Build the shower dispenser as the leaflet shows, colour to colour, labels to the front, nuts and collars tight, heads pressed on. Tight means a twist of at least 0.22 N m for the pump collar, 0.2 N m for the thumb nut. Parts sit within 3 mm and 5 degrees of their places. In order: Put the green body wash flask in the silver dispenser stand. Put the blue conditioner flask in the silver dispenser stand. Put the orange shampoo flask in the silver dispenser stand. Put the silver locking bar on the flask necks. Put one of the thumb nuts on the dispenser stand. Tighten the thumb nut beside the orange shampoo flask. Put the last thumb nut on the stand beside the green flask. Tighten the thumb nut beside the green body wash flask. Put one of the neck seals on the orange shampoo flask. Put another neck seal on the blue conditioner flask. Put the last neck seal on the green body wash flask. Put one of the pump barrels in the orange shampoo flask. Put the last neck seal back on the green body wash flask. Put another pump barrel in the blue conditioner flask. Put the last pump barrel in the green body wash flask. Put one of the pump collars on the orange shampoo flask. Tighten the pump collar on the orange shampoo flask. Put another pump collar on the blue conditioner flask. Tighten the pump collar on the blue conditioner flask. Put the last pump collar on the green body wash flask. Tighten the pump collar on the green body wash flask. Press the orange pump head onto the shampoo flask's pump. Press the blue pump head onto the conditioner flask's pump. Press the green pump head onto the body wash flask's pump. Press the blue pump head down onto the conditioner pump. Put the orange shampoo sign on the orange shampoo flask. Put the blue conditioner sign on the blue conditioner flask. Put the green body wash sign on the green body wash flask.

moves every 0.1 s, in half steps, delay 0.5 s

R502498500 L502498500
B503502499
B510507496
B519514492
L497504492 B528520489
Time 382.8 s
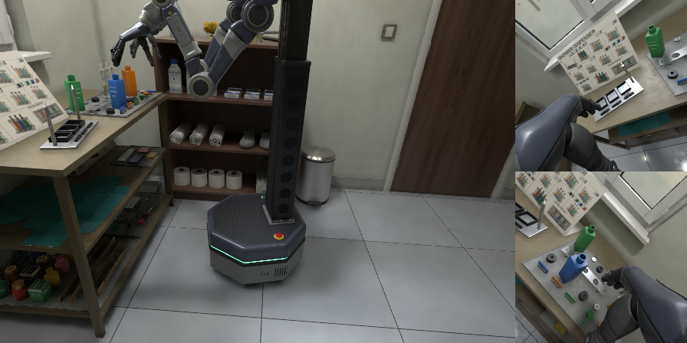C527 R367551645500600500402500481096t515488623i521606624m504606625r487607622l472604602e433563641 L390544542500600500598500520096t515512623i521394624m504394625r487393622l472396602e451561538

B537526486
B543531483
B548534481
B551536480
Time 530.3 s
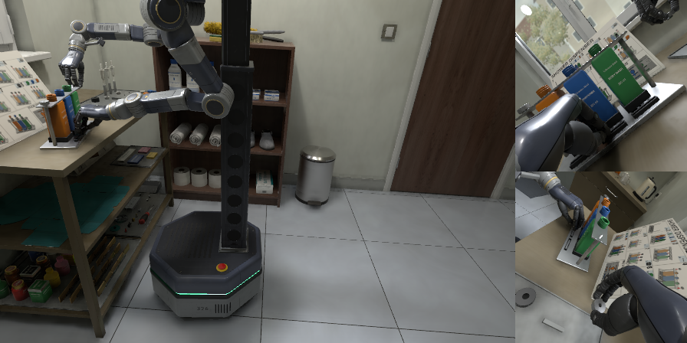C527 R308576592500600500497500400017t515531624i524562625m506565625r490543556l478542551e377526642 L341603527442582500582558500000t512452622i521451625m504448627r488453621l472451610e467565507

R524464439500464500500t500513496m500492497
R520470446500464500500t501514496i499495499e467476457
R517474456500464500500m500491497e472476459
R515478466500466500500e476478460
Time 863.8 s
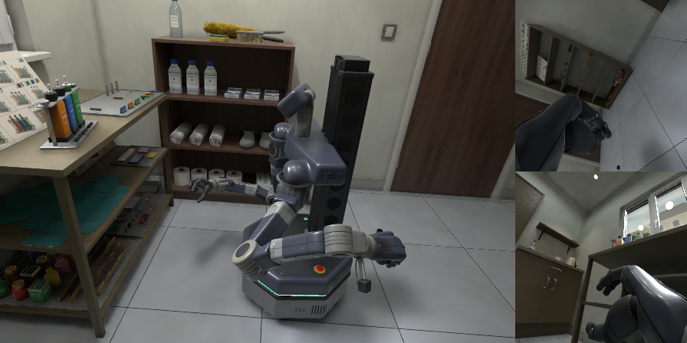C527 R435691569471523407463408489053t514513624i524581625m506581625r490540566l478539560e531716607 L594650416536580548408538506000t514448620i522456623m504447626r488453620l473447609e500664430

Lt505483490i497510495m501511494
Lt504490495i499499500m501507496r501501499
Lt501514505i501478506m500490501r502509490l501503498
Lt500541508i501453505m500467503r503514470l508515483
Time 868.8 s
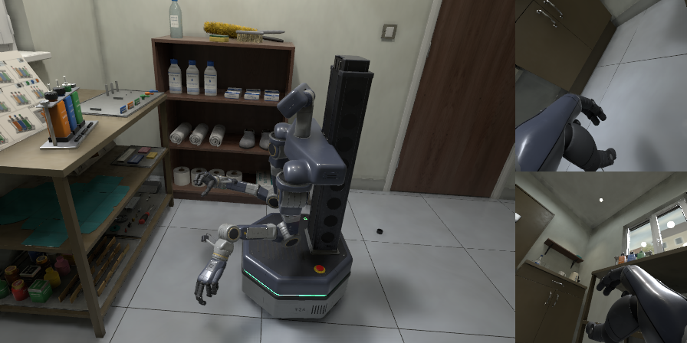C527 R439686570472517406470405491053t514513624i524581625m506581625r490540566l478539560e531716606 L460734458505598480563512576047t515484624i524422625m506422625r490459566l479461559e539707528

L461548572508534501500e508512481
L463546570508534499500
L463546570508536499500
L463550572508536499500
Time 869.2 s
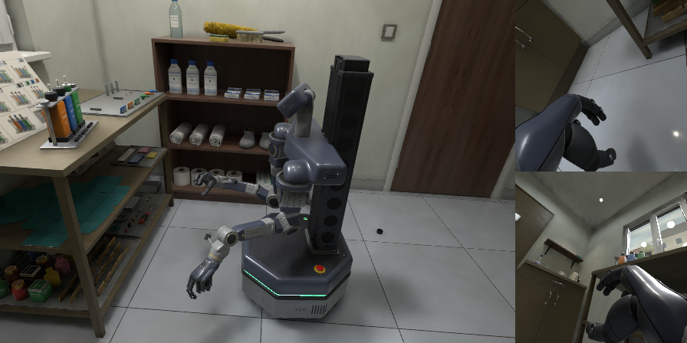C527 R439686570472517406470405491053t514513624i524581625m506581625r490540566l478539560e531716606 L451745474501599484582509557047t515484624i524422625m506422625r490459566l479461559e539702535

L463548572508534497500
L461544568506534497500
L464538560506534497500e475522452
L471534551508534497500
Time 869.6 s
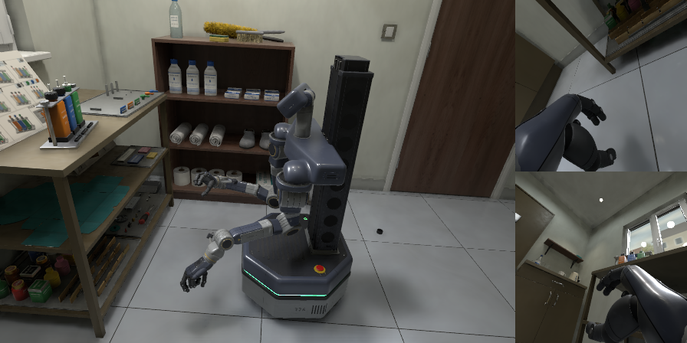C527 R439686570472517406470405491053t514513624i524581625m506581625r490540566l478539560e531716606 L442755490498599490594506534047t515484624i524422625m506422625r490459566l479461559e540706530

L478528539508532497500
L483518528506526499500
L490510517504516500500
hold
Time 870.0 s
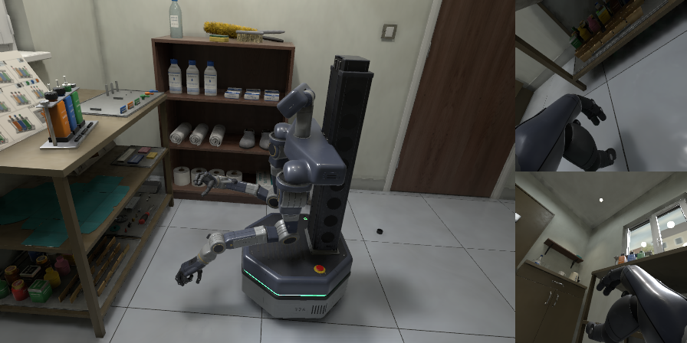C527 R439686570472517406470405491053t514513624i524581625m506581625r490540566l478539560e531716606 L434766506498600495600502508047t515484624i524422625m506422625r490459566l479461559e536711521

hold
hold
hold
hold
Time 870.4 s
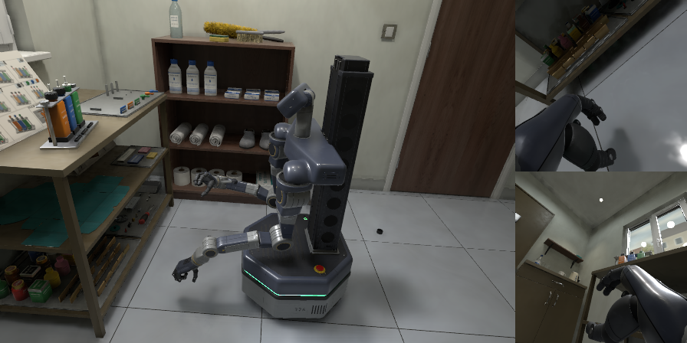C527 R439686570472517406470405491053t514513624i524581625m506581625r490540566l478539560e531716606 L429772514500600499599500486047t515484624i524422625m506422625r490459566l479461559e531712517

B500500499
B497500494
B492499485
B487498475
B483498466
B479498457
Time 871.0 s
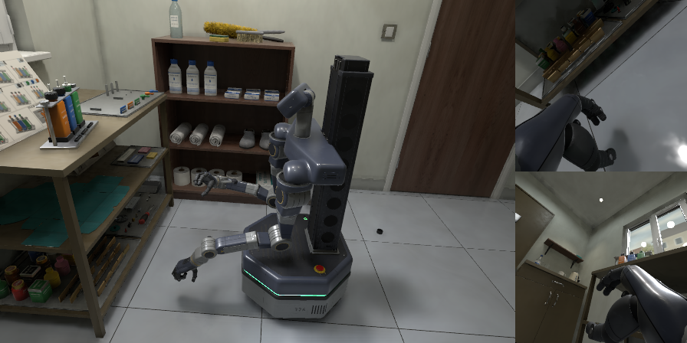C527 R439686570472517406470405491053t514513624i524581625m506581625r490540566l478539560e532716606 L429772515500600500599500485047t515484624i524422625m506422625r490459566l479461559e531712517

B474498449
B470498442
B467498435
B465498430
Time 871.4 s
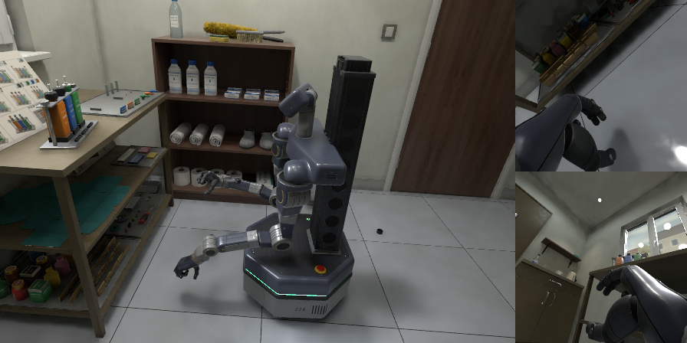C527 R445686577466517407470405493053t514513624i524581625m506581625r490540566l478539560e541716608 L431772522500600500598500480047t515484624i524422625m506422625r490459566l479461559e534712520

B463498426
B461498423
B460497421
B460497421
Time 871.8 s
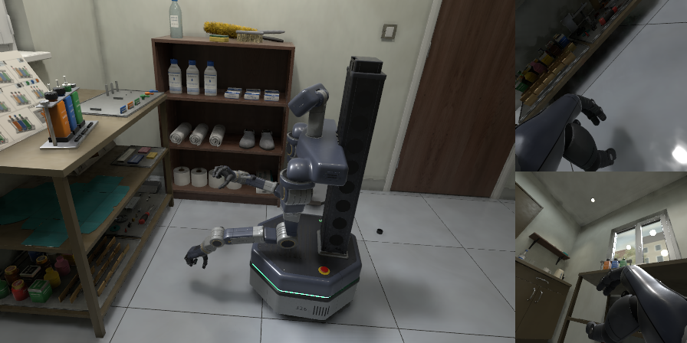C527 R460686593454517413469405497053t514513624i524581625m506581625r490540566l478539560e558716610 L440772540500600500594500466047t515484624i524422625m506422625r490459566l479461559e540712523

B461498422
B462498424
B464498427
B466498432
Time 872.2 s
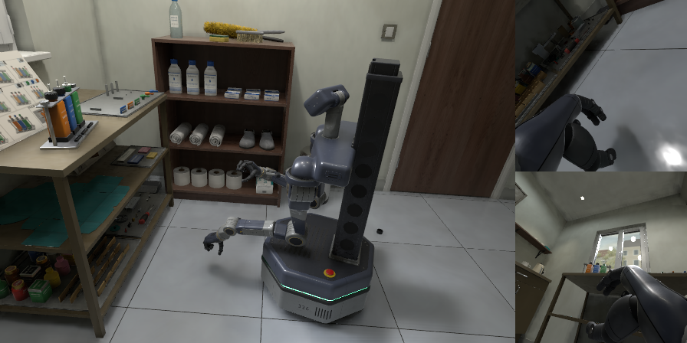C527 R494686615433517428470405505053t514513624i524581625m506581625r490540566l478539560e597716606 L461772570500600500582500443047t515484624i524422625m506422625r490459566l479461559e555712528

B469498438
B472498444
B476498452
B480498461
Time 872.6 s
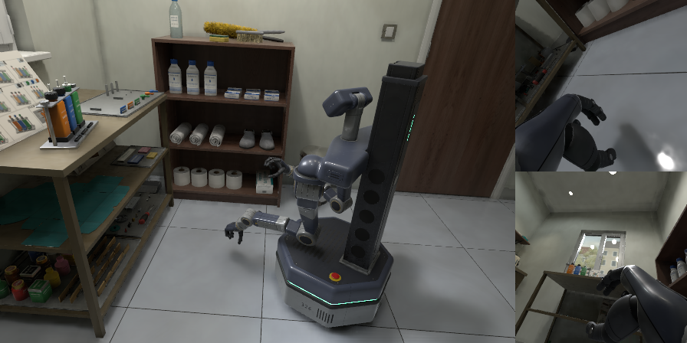C527 R530686628418517446472405512053t514513624i524581625m506581625r490540566l478539560e627716595 L486772592500600500567500426047t515484624i524422625m506422625r490459566l479461559e568712529

B485499470
B490499479
B495499489
B498499495
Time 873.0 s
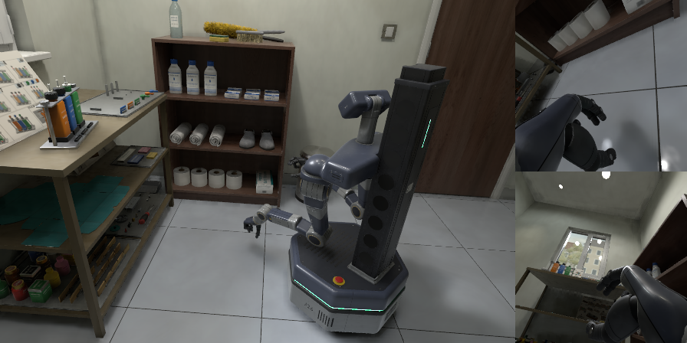C527 R559686632409517462474405517053t514513624i524581625m506581625r490540566l478539560e647716582 L509772604500600500552500414047t515484624i524422625m506422625r490459566l479461559e577712527

B500496492
B500492483
B500488473
B499485464
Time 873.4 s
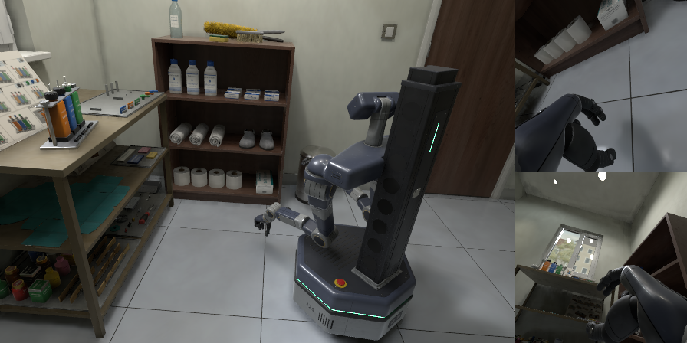C527 R572686632406517470476405520053t514513624i524581625m506581625r490540566l478539560e654716576 L520772608500600500544500410047t515484624i524422625m506422625r490459566l479461559e581712526

B498481456
B498477449
B498474442
B498472435
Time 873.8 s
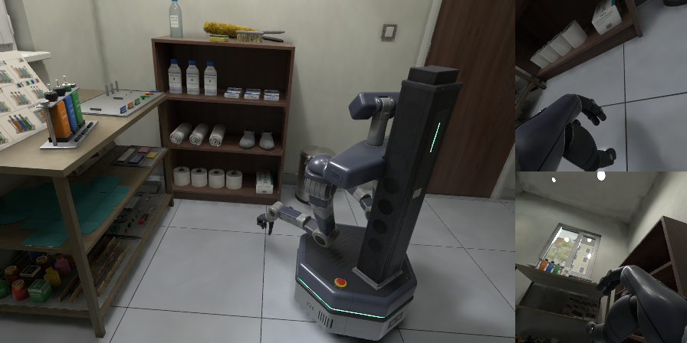C527 R578686635405517473477405520053t514513624i524581625m506581625r490540566l478539560e659716576 L526772613500600500541500409047t515484624i524422625m506422625r490459566l479461559e584712530

B497470430
B497469426
B497467424
B497466422
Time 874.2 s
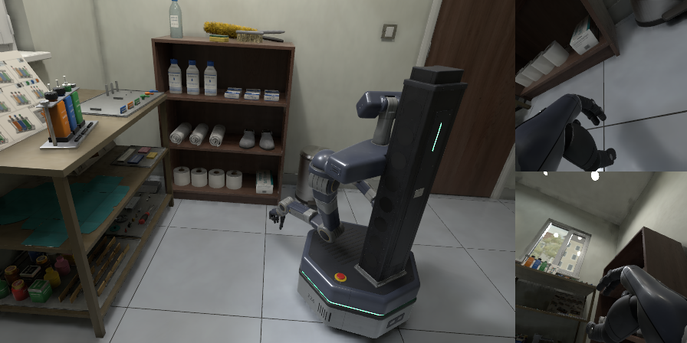C527 R602686643402517487480405523053t514513624i524581625m506581625r490540566l478539560e675716574 L547772630500600500528500404047t515484624i524422625m506422625r490459566l479461559e593712540

B496465420
B496466420
B496466422
B497467424
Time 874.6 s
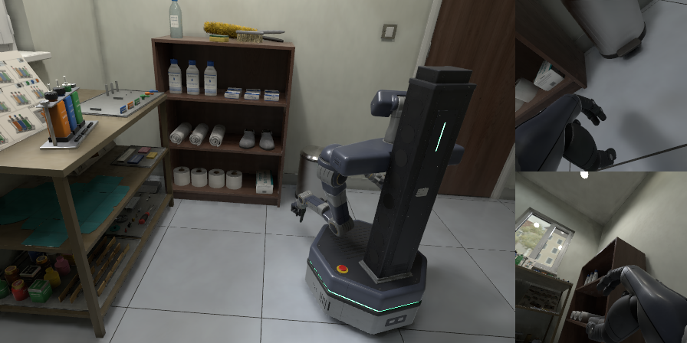C527 R640686650402517509486405527053t514513624i524581625m506581625r490540566l478539560e697716566 L584772649500600500506500400047t515484624i524422625m506422625r490459566l479461559e610712551

B497469427
B497471432
B498473438
B498476444
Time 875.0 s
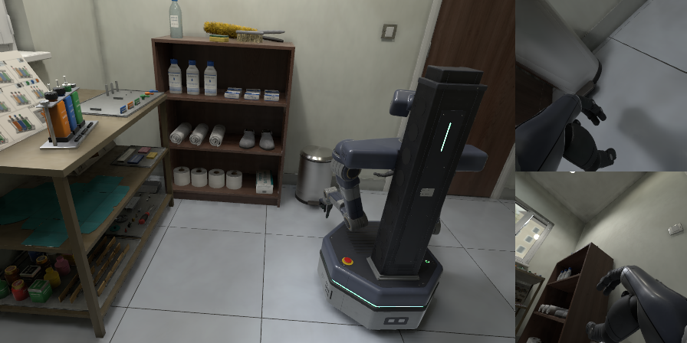C527 R684686648407517532493405530053t514513624i524581625m506581625r490540566l478539560e719716552 L629772660500600500481500402047t515484624i524422625m506422625r490459566l479461559e630712559

B499479451
B499482459
B499485467
B499489476
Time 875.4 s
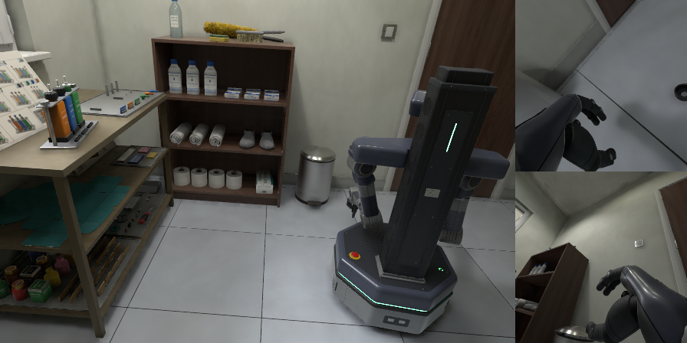C527 R721686636416517552499405531053t514513624i524581625m506581625r490540566l478539560e734716536 L670772660500600500460500408047t515484624i524422625m506422625r490459566l479461559e649712561

B500494485
hold
hold
hold
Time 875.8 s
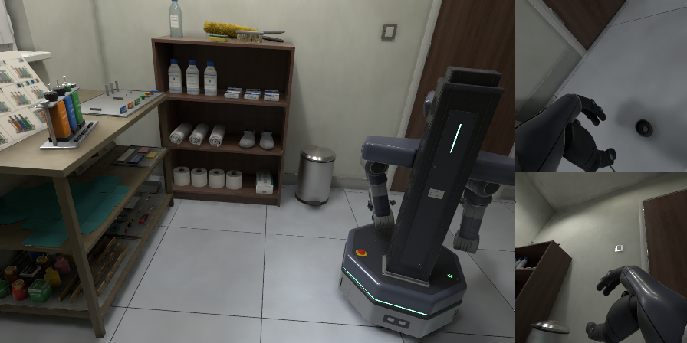C527 R744686625424517563504405531053t514513624i524581625m506581625r490540566l478539560e742716525 L697772656500600500448500415047t515484624i524422625m506422625r490459566l479461559e661712561

hold
hold
L501520494t500503500i500497500m500497500
L503540488
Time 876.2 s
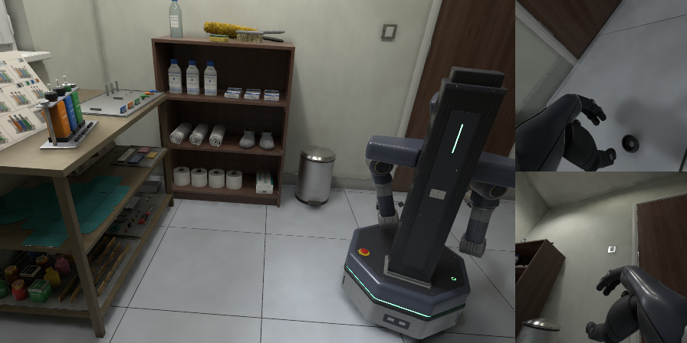C527 R750686621427517566505405531053t514513624i524581625m506581625r490540566l478539560e743716522 L704772654500600500445500417047t515484624i524422625m506422625r490459566l479461559e663712561

L504554483
L506560485
L505560491
L502556496
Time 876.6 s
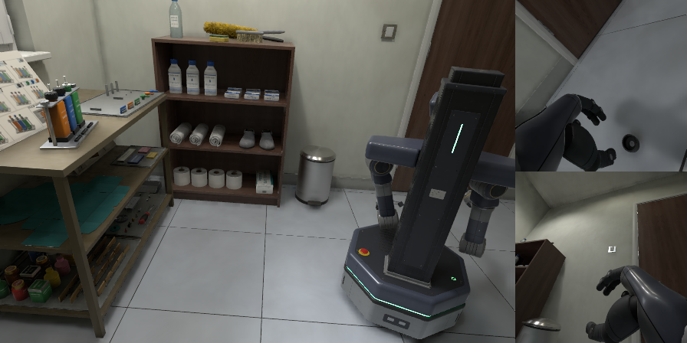C527 R750686621427517566505405531053t514513624i524581625m506581625r490540566l478539560e743716522 L704774654500600500445500417048t515485624i524422625m506422625r490459566l479461559e663712561

L498544500502500500500
L498532500
L500524500
L500518500
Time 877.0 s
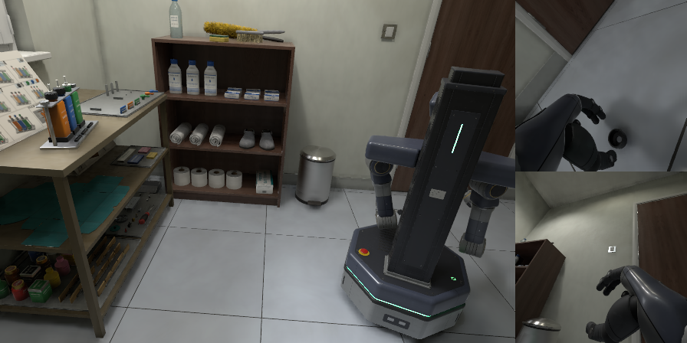C527 R750686621427517566505405531053t514513624i524581625m506581625r490540566l478539560e743716522 L705786651500600500445500417053t515487624i524419625m506419625r490459566l479461559e662712562

L500508500
L500502500
hold
hold
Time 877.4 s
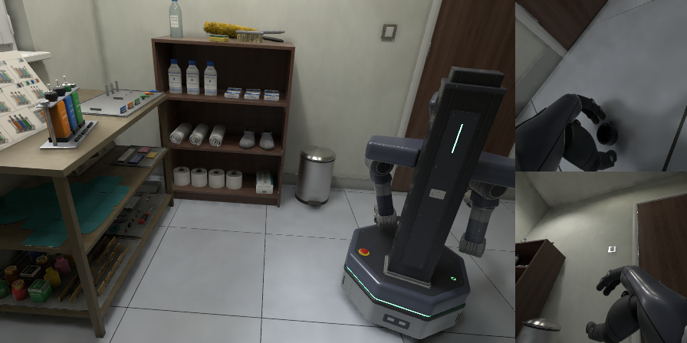C527 R750686621427517566505405531053t514513624i524581625m506581625r490540566l478539560e743716522 L705795651500600500445500417053t515487624i524419625m506419625r490459566l479461559e663712564

Lt500495500i500504500m500504500
Lt500487500i500512500m500512500
Li500512500m500512500
Lt500496500i500501500m500501500
Lt501487497i499506499m500506498r500500498l500500498
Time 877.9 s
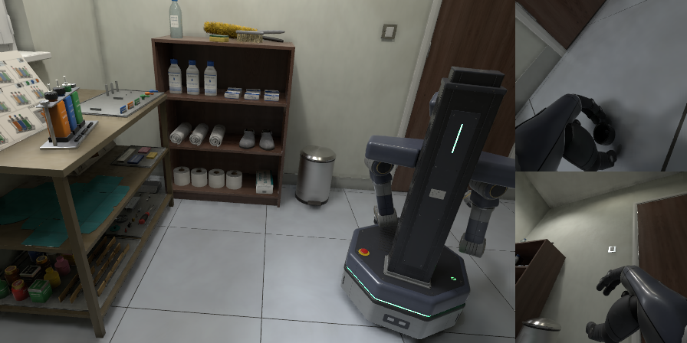C527 R750686621427517566505405531053t514513624i524581625m506581625r490540566l478539560e743716522 L705796651500600500445500417053t515487624i524419625m506419625r490459566l479461559e663712565

Lt502475492i499511497m500511496r500500497l501500497
Lt503468488i498517495m499517494
Lt503471489r499500497l501499497
Lt502472490i498516496r499500497
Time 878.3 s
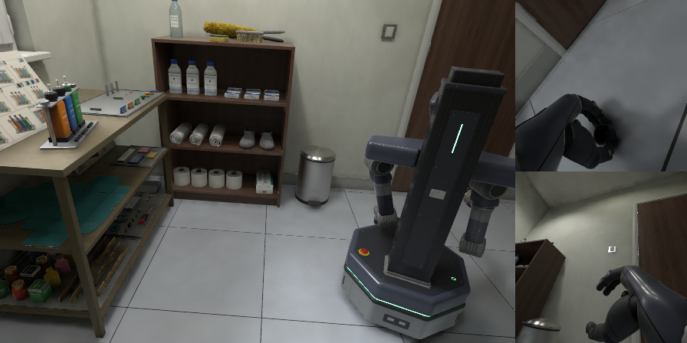C527 R750686621427517566505405531053t514513624i524581625m506581625r490540566l478539560e743716522 L705796651500600500445500417033t515477625i524429625m506429625r490459566l479461559e663712565

Lt502474491i499515496m500514495l500500498
Lt501476492i499513497m501512496r500500497l500500498
L500496500t501481494i499510498m501509497l500500498
L500486500t500483495i498509498m500508497r500499497l500499498
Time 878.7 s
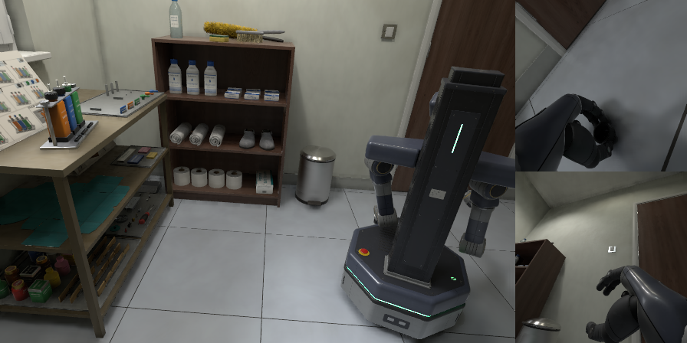C527 R750686621427517566505405531053t514513624i524581625m506581625r490540566l478539560e743716522 L705796651500600500445500417027t516472623i523430625m505431625r490459563l479461556e663712565

L500474500t500486496i498508498m500507498l500499498e501500488
L500460498t500487497i499507498r500499498e498500484
L500446498t500488497m500506498r500499498l500499499
L498434498t501486497m500507498l500499499
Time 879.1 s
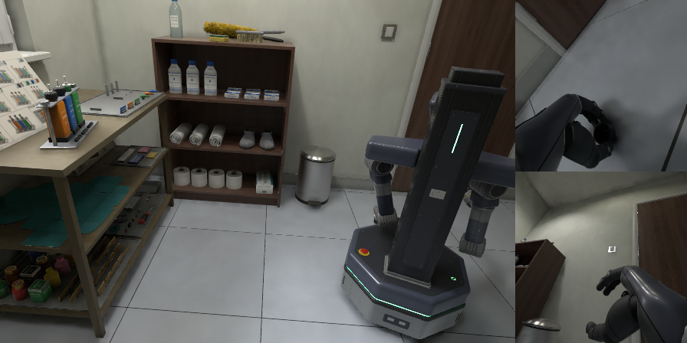C527 R750686621427517566505405531053t514513624i524581625m506581625r490540566l478539560e743716522 L705796651500600500445500417028t516473624i524431625m506431625r490460559l479460554e663712565

L498430498t501485496r500499499
L500434498t501484496i498507499r500499499
L502440500e505498491
L502452500e510496495
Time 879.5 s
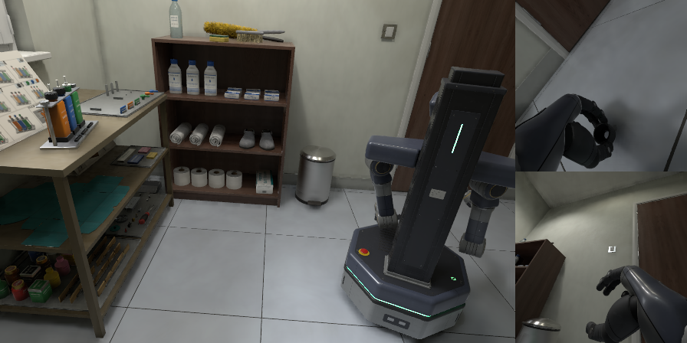C527 R750686621427517566505405531053t514513624i524581625m506581625r490540566l478539560e743716522 L705787651500600501445501417029t515474624i524431625m506431625r490458557l478459552e661712561

L500466500e508498497
L498482500
Lt501486496
hold
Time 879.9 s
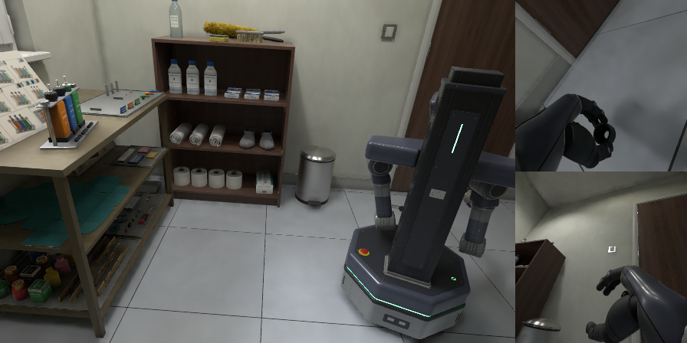C527 R750686621427517566505405531053t514513624i524581625m506581625r490540566l478539560e743716522 L705773651500600501445501417028t515474624i524430625m506430625r490457556l478458551e659713559

hold
hold
L504498500
L508494501498498498500
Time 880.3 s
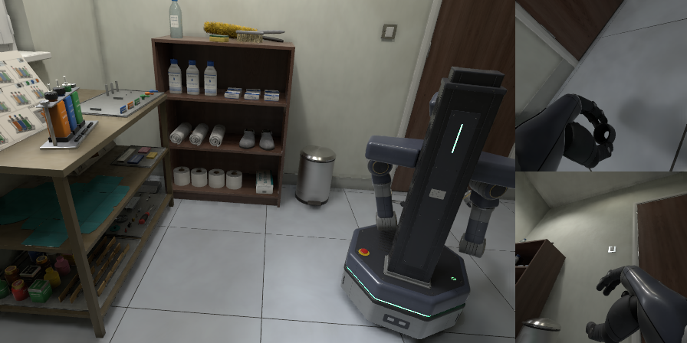C527 R750686621427517566505405531053t514513624i524581625m506581625r490540566l478539560e743716522 L705768651500600500445500417029t515474624i523430625m506430625r490457556l478458551e660713558

L514488503496496496500e511496509
L521484504493494495500e511496513
L527478505493492493500e516496514
L533470507491492489500e520496518
L537464508488490485500e521494524
L541458510484488484500e519494530
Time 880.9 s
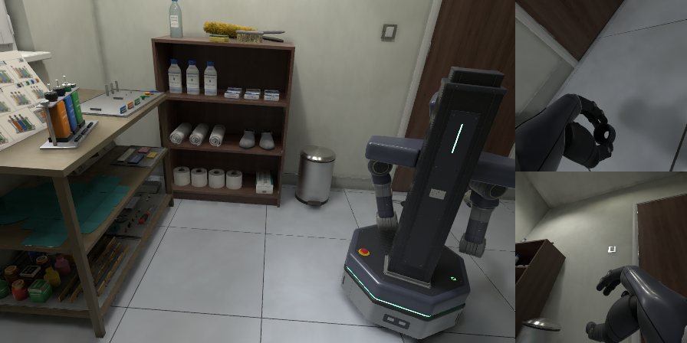C527 R750686621427517566505405531053t514513624i524581625m506581625r490540566l478539560e743716522 L706768651501600499446500416029t515474624i523430625m506430625r490457556l478458551e662712559

L543450510482488480500e516496535
L543444510479488476500e510498537
L543436510477488470500e502498542
L541430508472488465500e495500545
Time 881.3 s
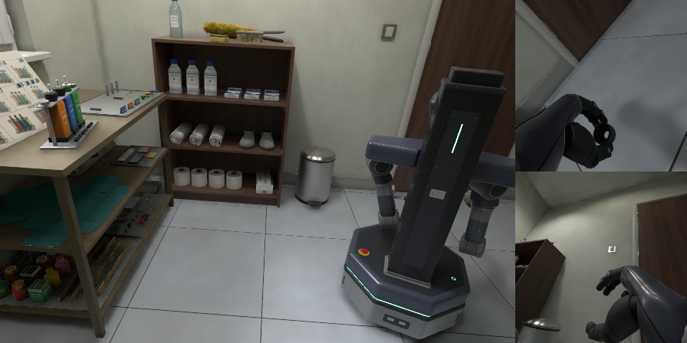C527 R750686621427517566505405531053t514513624i524581625m506581625r490540566l478539560e743716522 L713762652508599493450498413029t515474624i523430625m506430625r490457556l478458551e666711563

L537428504470488459500e487502544
L530428501469490455500e476504539
L524428497469492451500e469506533
L518432496469494451500e467508528
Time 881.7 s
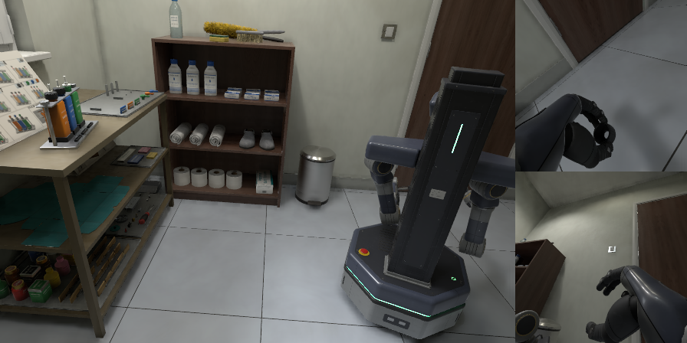C527 R750686621427517566505405531053t514513624i524581625m506581625r490540566l478539560e743716522 L723751653525595480458492410029t515474624i523430625m506430625r490457556l478458551e668710571

L512434495469496453500e466508524
L507436491471498455500e464506518
L503440488471500457500e463506512
L499440486474502459500e463506510
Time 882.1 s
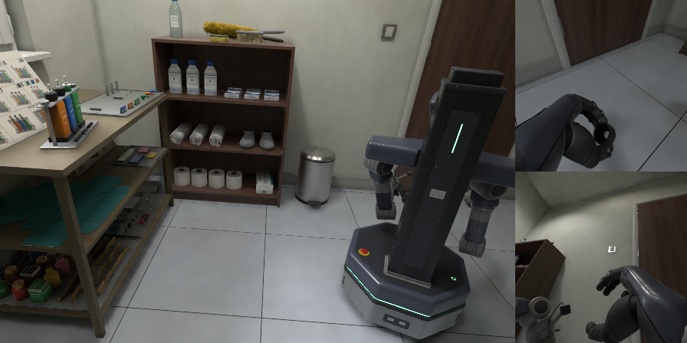C527 R750686621427517566505405531053t514513624i524581625m506581625r490540566l478539560e743716522 L732734654554575463462484409028t515474624i523430625m506430625r490457556l478458551e664711580

L492442485476504460500e465506508
L488442483476506462500e467504508
L484446482477510468500e469502509
L482452482481510474500e473502509
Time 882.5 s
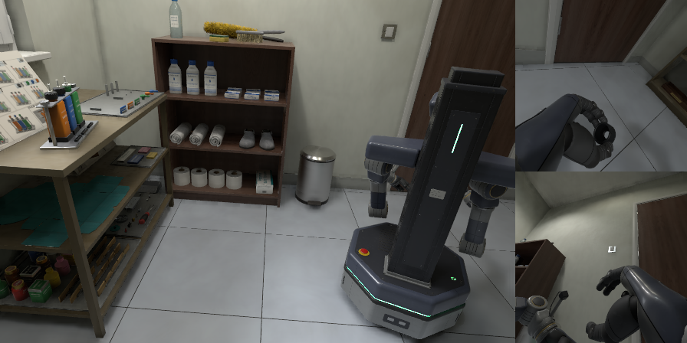C527 R750686621427517566505405531053t514513624i524581625m506581625r490540566l478539560e743716522 L735719651576543451457477413028t515474624i523430625m506430625r490457556l478458551e656713584

L482458484486510477500e475502507
L482464484486510481500e479500506
L480470486488510485500e481500506
L483476488491508489500e485500506
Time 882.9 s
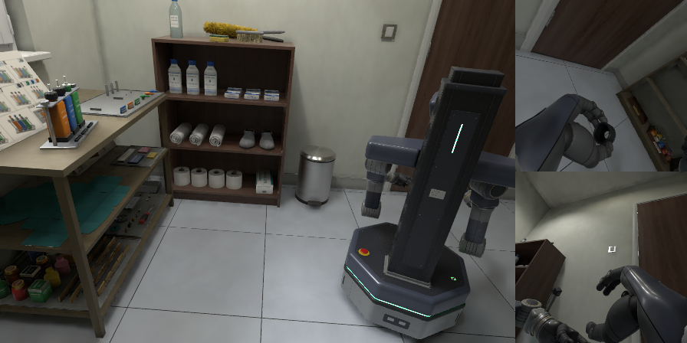C527 R750686621427517566505405531053t514513624i524581625m506581625r490540566l478539560e743716522 L734705648582510443447475419028t515474624i523430625m506430625r490457556l478458551e648714585

L487482491493506493500e488500505
L491486493495506494500e490498505
L494490497
L496496498500502498500
